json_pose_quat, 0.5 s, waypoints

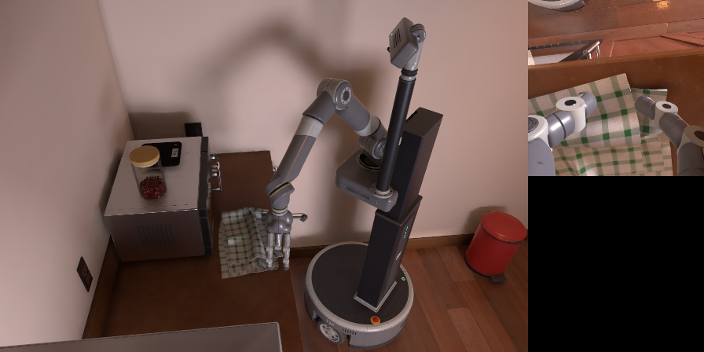R 146 563 984, 0 -1 -100, -59 81 -1, 42, tips 0 -34 176, 30 122 160, 0 31 178, -30 125 156. Camera -479 1373 2166, 50 -58 -64, -77 -64 -1
{"arm": {"position": [0.146, 0.563, 0.984], "rotation": [0.000, -0.309, 0.951, -0.005], "gripper": 0.042, "thumb": [0.000, -0.034, 0.176], "index": [0.030, 0.122, 0.160], "middle": [0.000, 0.031, 0.178], "ring": [-0.030, 0.125, 0.156]}}

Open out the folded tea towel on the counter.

{"arm": {"position": [0.145, 0.562, 0.962], "rotation": [-0.001, -0.417, 0.909, -0.004], "index": [0.030, 0.125, 0.156], "ring": [-0.030, 0.125, 0.157]}}
